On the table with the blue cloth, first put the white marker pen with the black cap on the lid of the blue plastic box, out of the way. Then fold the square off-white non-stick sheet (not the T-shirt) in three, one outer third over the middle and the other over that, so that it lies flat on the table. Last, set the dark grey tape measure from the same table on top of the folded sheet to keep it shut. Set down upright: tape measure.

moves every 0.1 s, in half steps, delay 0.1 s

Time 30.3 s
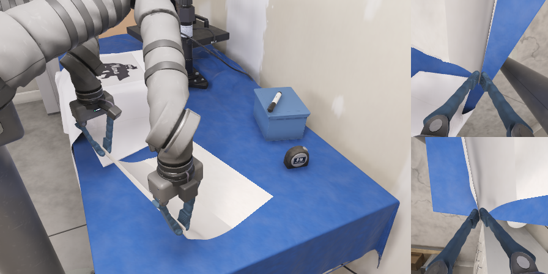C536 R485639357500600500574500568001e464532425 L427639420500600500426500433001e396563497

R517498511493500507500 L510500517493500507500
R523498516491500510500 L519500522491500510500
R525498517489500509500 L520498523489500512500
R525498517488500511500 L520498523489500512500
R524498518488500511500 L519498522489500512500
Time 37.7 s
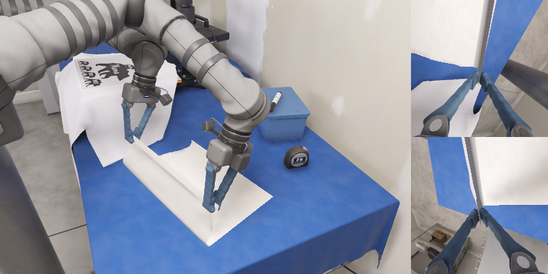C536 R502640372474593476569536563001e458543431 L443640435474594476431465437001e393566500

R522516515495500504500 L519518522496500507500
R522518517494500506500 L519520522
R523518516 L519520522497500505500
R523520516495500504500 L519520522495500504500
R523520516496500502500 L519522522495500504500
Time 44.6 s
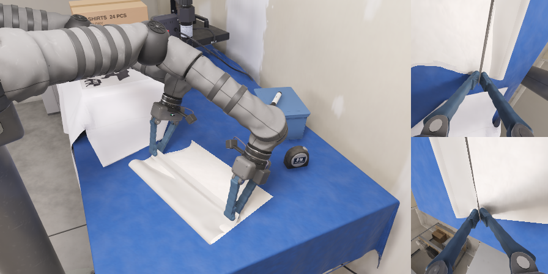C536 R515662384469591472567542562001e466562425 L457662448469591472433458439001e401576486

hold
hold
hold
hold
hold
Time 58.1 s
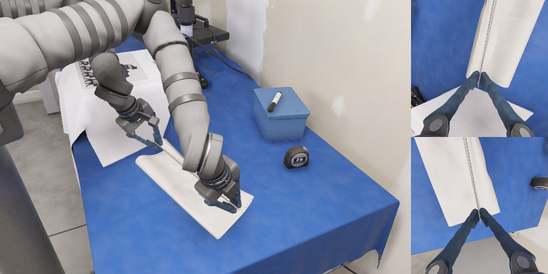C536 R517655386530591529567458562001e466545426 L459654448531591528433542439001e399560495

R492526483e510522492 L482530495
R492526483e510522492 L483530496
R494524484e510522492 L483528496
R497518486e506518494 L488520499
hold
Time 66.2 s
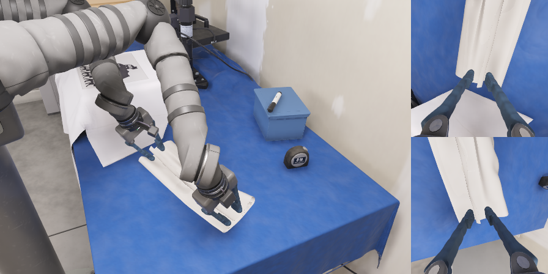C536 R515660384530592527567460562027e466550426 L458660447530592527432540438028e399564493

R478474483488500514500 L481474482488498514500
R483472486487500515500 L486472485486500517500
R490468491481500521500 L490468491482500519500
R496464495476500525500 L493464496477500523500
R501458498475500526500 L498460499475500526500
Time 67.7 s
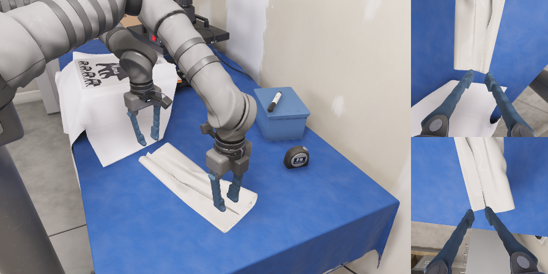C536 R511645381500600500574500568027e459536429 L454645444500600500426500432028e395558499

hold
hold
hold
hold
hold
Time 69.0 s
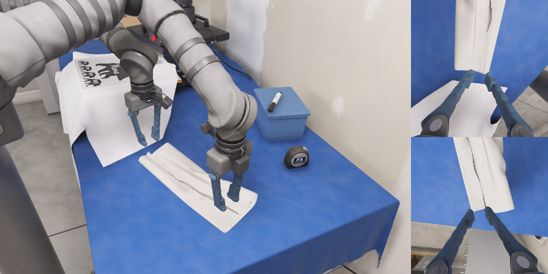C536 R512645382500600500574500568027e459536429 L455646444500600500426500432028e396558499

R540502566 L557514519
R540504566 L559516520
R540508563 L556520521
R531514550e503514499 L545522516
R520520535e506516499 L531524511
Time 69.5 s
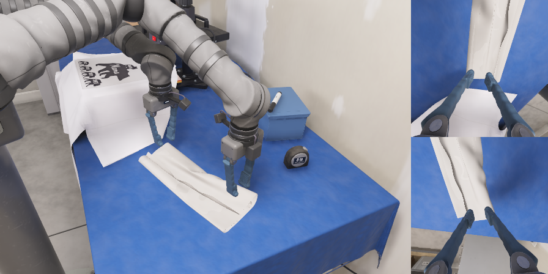C536 R521646395500600500574500568027e457539431 L467649448499600500426499432028e400560493

R510528517 L520524506
R503530507 L514524505
R500532500 L508526503
R498532499 L504526501
R498532499 L502528501
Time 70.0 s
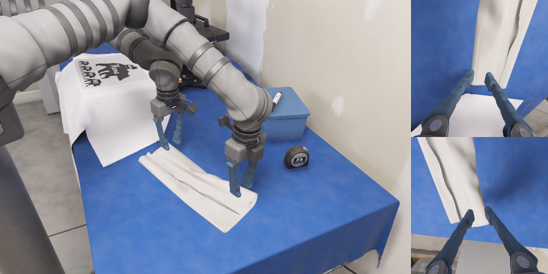C536 R522652398500600500574500568027e458543431 L471654449500600500426500432028e402564490

R498532499 L500528500
R498532499 L498528499
R498532499 L500526500
R498532499 L502526501
R497534498 L502526501
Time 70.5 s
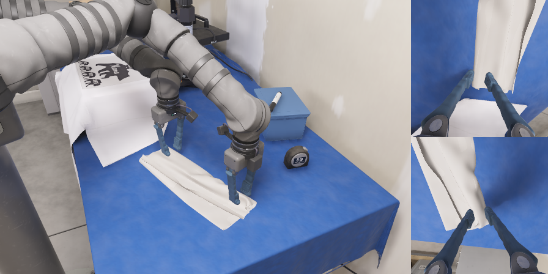C536 R522659398500600500574500568027e459548431 L471660449500600500426500432028e402568488

R498534499 L500528500
R498530499 L498526499
R498522499 L500518500
L500510500
hold
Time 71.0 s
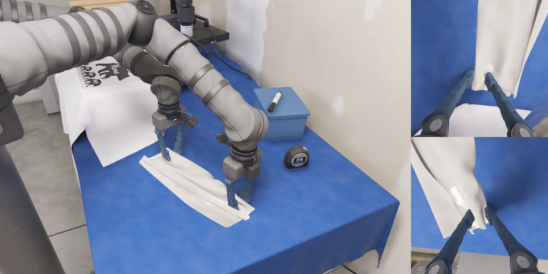C536 R522665398500600500574500568027e460553430 L471665449500600500426500432028e402571487

hold
hold
hold
hold
hold
R498502499500500500525
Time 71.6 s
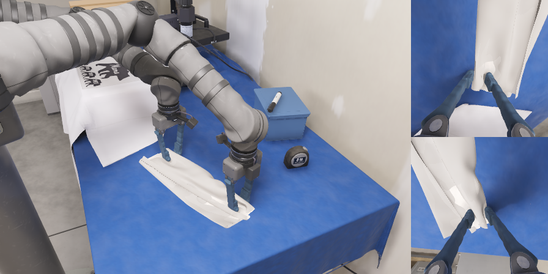C536 R522665398500600500574500568027e460553430 L471665449500600500426500432028e402571487

R497504498
R496506495
R493506493
R490504491
R488504489
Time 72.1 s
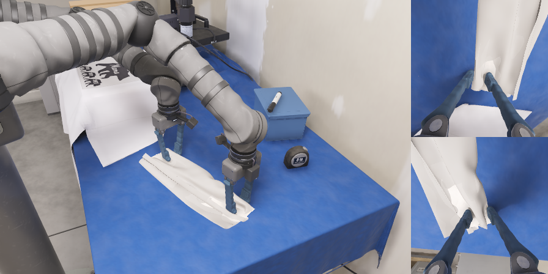C536 R521665397500600500574500568049e460553430 L471665449500600500426500432028e402571487

R488504489
hold
hold
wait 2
R497504498500500500521
R493504496e504494498
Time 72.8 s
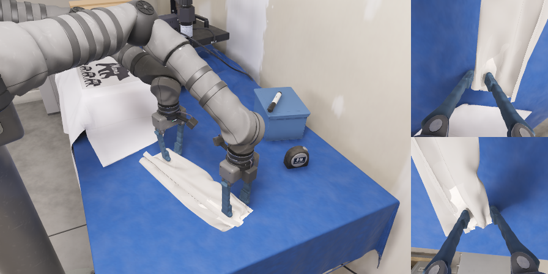C536 R519665396500600500574500568052e459553430 L471665449500600500426500432028e402571487

R493504493
R491504492
R491504492
R491504492
R492504494
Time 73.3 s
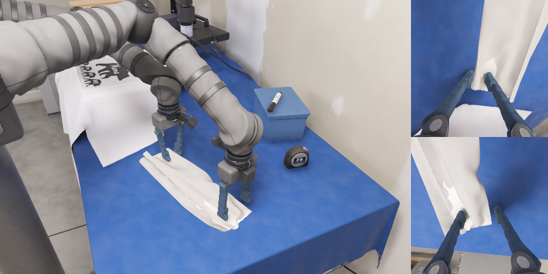C536 R518665394500600500574500568073e460552430 L471665449500600500426500432028e402571487

hold
R497504498
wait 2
R498492499 L500490500
R498482499 L500480500
R500472500 L500470500
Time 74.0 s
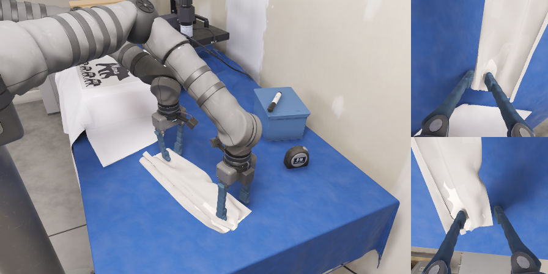C536 R517665394500600500574500568073e460552430 L471665449500600500426500432028e402571487

R504464501 L500466500
R511454505 L497458498
R519444508 L493448496
R525434512 L493434493e496464517
R532428514 L491428492
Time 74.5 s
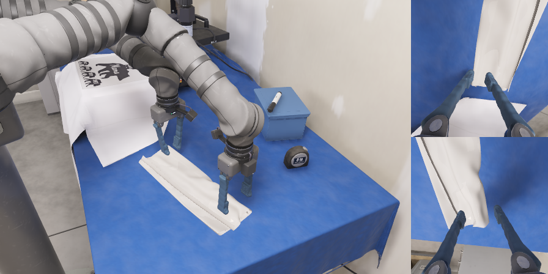C536 R519657394500600500574500568073e458547431 L470657449500600500426500432028e402566489

R530430513 L491430492
R527438511 L493438493
R517458507 L496458495
R509478504
L498494499
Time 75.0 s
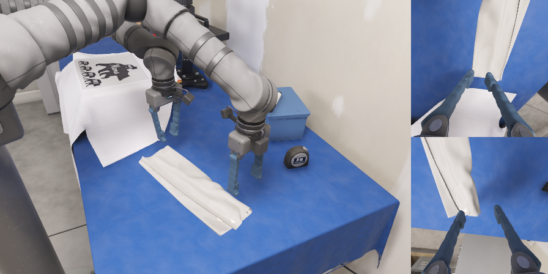C536 R524644397500600500574500568073e458539430 L469644447500600500426500432028e401558492

hold
hold
hold
R504500505502506501500 L483490510500500500540
R506498509503512499500 L464480521500500500540
R513496516506522499500e506498494 L438464538500500500540
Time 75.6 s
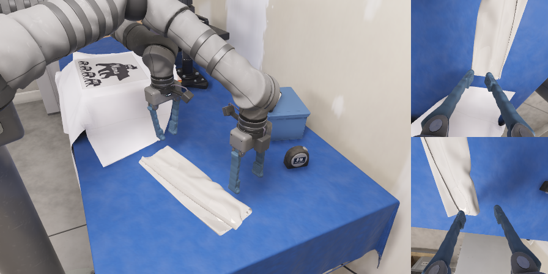C536 R525643397500600500575500566073e459539430 L467642448500600500426500432028e401557493

R517496521508530498500e505498496 L420454547500500500540
R524494526509538497500e507500497 L407446555500500500540
R524494528512544496500 L400444558499500502540
R526494530512546496500 L398442559499500502540
R526494530512546496500 L398442559501500503538
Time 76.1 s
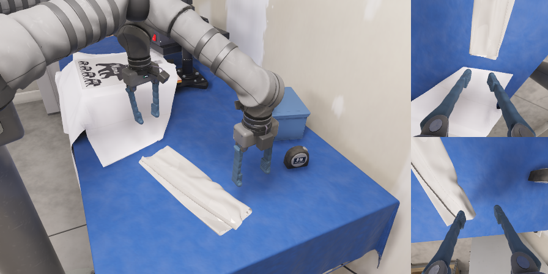C536 R529642402502600506589495546073e460539429 L450632458501600500426501432055e388550507

R526494530512546496500 L400444558
R525494531512546496500 L407448555
R525494531512546496500 L422458544
R526494532512546496500 L442468533
R528494531512546496500 L466482518
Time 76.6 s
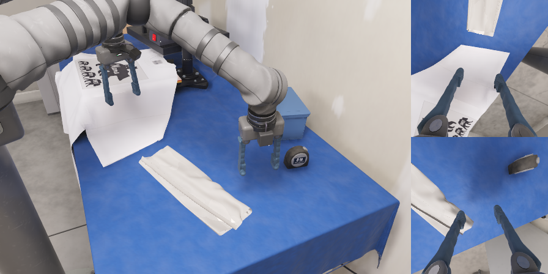C536 R534641408508599513599490513073e459541430 L431622469501600501426501432080e368541520

R528494531512546496500e494506506 L484492509
R527494528512546496500 L496498502499500502500
R526494530513546495500 L499500502
R526494530512546496500
R528494531512546496500
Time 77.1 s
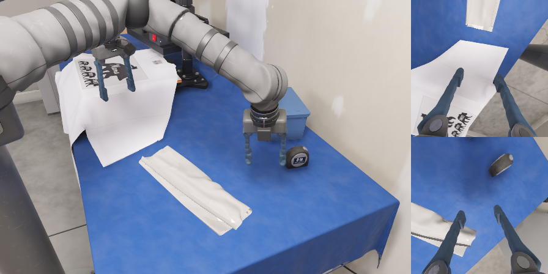C536 R540639415516597518597488479073e458543431 L428620471500600500426500432080e364539522

R528494531512544496500
R526494530512544496500
R526494530512546496500
R527492528512546496500e486510507
R527494528511546495500e486510507
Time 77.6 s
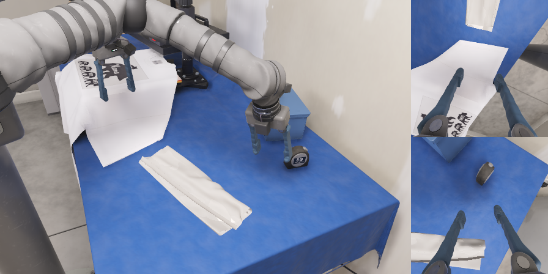C536 R546638421524595519584489447073e455547433 L428620471500600500426500432080e364539522

R526494530513546495500
R526494530512546496500
R527494528512546496500
R524494526512546496500e492500504
R521498522512546496500e493488503
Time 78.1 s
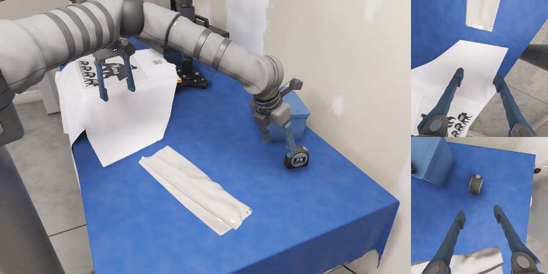C536 R551637427533593517562493422073e453549434 L428620471500600500426500432080e364539522

R520498521513546495500e496480502
R518498520511544495500e496482502
R520502521511540495500e497496501
R525506527509534497500e503510499
R536516536506522499500
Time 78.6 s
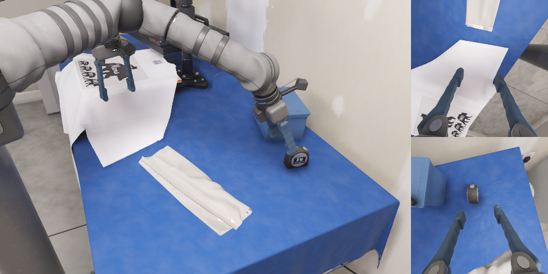C536 R555637431541590513534498406073e452547434 L428620471500600500426500432080e364539522

R545526545503512499500
R545536547
R540540541
R527530528
hold
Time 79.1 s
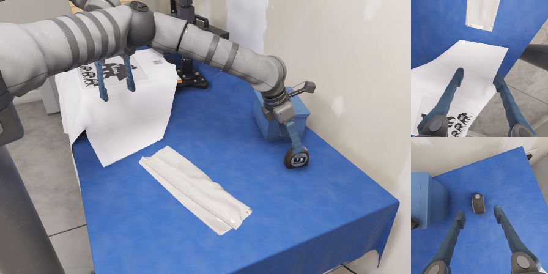C536 R564643440542590511527500404073e457554431 L428620471500600500426500432080e364539522

hold
hold
hold
R508514503
R514530505
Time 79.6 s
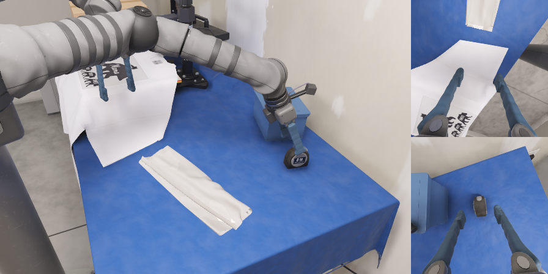C536 R565644441542590512527500404073e459557430 L428620471500600500426500432080e364539522

R520544506
R522548507
R523548506
R523548506
R523546506
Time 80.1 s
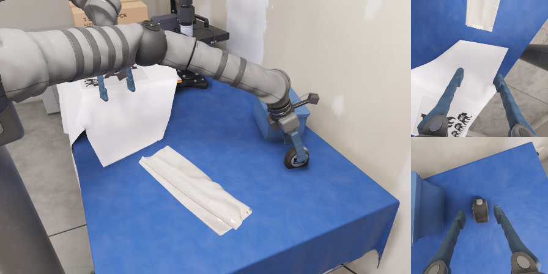C536 R569653442542590511527500404073e464563426 L428620471500600500426500432080e364539522

R520544506
R514532505
hold
hold
hold
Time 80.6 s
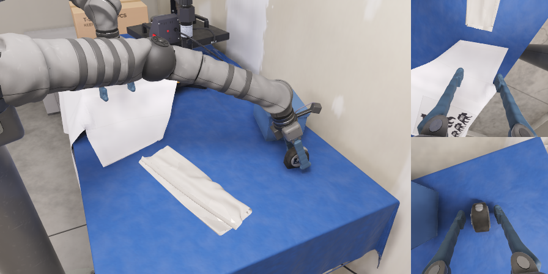C536 R572660443542590512527500404073e468570421 L428620471500600500426500432080e364539522

hold
R500500500500500500460
R500498500500500500460
R500500500500500500460
R500500500500500500460
R500500500500500500461
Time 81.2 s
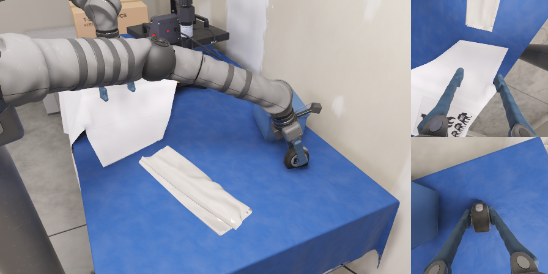C536 R572660443542590512527500404033e468570421 L428620471500600500426500432080e364539522

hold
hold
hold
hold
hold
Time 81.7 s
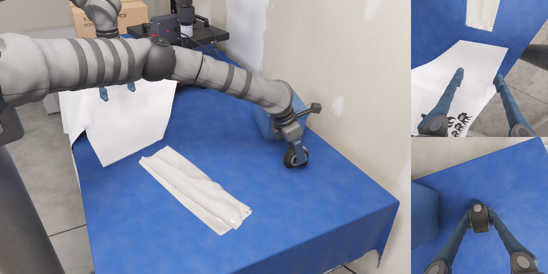C536 R572660443542590512527500404030e468570421 L428620471500600500426500432080e364539522

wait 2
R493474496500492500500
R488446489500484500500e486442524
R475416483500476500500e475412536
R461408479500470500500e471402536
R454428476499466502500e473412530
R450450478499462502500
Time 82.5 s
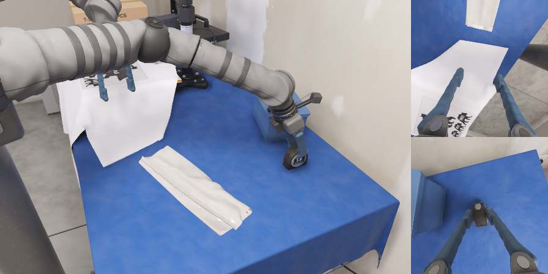C536 R569649441541590517538500407033e465559426 L428620471500600500426500432080e364539522

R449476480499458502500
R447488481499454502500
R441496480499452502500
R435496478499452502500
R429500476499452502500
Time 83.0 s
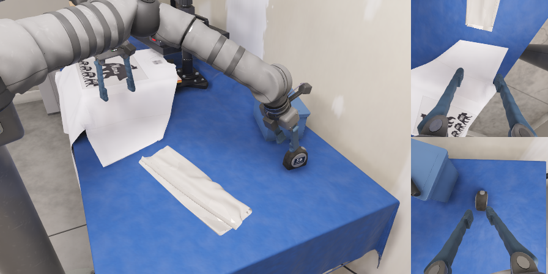C536 R558642436534590528564500423033e462547429 L428620471500600500426500432080e364539522

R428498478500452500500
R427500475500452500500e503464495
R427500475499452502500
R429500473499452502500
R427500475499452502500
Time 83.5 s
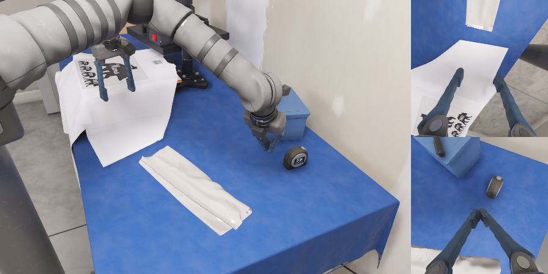C536 R544642431523589538586499449000e461540429 L428620471500600500426500432080e364539522

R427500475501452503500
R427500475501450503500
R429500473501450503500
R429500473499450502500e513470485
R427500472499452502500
